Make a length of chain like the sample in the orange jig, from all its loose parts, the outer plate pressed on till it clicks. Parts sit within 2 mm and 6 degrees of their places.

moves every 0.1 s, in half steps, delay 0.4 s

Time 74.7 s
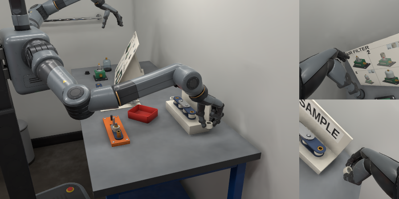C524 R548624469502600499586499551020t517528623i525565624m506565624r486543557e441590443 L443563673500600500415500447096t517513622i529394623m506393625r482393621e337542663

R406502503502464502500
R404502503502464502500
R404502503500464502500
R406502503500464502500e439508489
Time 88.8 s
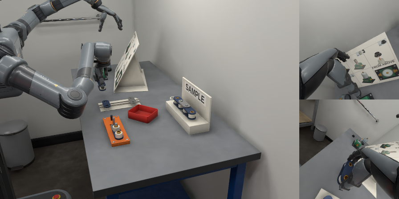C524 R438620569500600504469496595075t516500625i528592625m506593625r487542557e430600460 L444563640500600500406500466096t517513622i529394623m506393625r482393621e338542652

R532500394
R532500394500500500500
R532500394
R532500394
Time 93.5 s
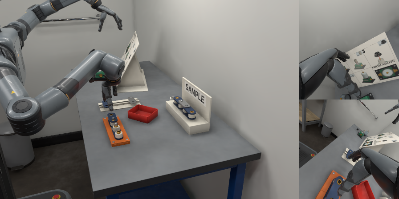C524 R453622521500600502470498595096t517490623i529604624m506605625r487541566e413593428 L444563640500600500406500466096t517513622i529394623m506393625r482393621e338542652

R477522574
R486538543
R495530519
R499512504502498500500
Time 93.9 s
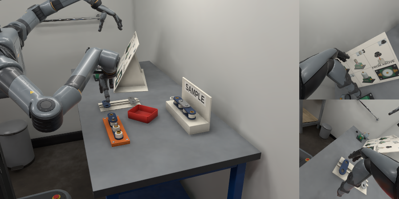C524 R446622543499600502469498595096t517489623i529604624m506605625r487540567e422597442 L444563640500600500406500466096t517513622i529394623m506393625r482393621e338542652

hold
hold
R502520500500502500500
R504540499t500502501i500498501m500498500
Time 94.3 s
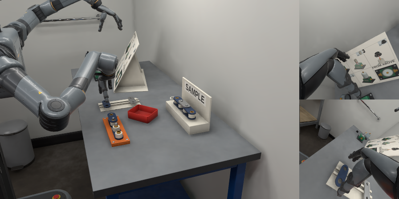C524 R445628549499600502468497595096t517489623i529604624m506605625r487540567e423600446 L444563640500600500406500466096t517513622i529394623m506393625r482393621e338542652

R502546500t500503501i500497501m500499500
R500540500t500507502i500495502m500497500r500500498
R500522500t500502500i500499500m500499500r500500501
Rt500499500i500501500m500499500r500500501
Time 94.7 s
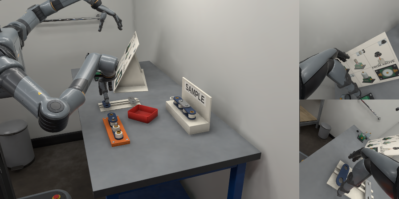C524 R445632549499600503469497595096t517489623i529604624m506605625r487540567e422602446 L444563640500600500406500466096t517513622i529394623m506393625r482393621e338542652

R500500500r500500501
Rt500503500i500501499m500498500
Rt500510500i500494499m500492500
Rt500513500i499491499m500488500
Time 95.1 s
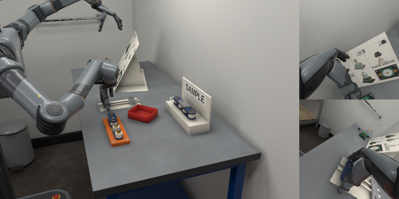C524 R445637549499600503469497595091t517493624i528599626m506603625r487540567e421603446 L444563640500600500406500466096t517513622i529394623m506393625r482393621e338542652

Rt500511500m500488500
Rt500501500i500505499m500498500
Rt500506501i500501501r500500499
Rt500512501i500498501m500497500r500500497
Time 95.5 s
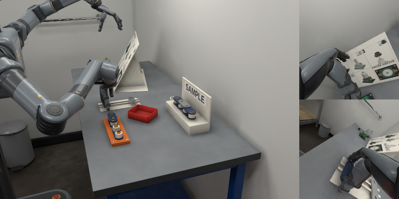C524 R445637549499600503469497595079t517500624i528594625m506596625r487540567e421603446 L444563640500600500406500466096t517513622i529394623m506393625r482393621e338542652

Rt500515501i500494501m500494500
Rm500493500r500500497
Ri500495501m500492500r500500497
Rr500500497
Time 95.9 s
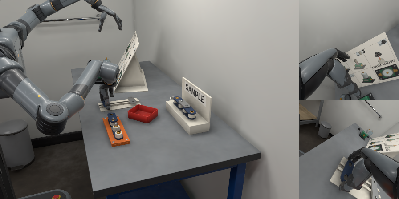C524 R445637549499600503469497595078t517501624i528596625m506596625r487540566e421603446 L444563640500600500406500466096t517513622i529394623m506393625r482393621e338542652

Rr500500497
Rt501512501r500500497
R500494500
R500472500r500501497
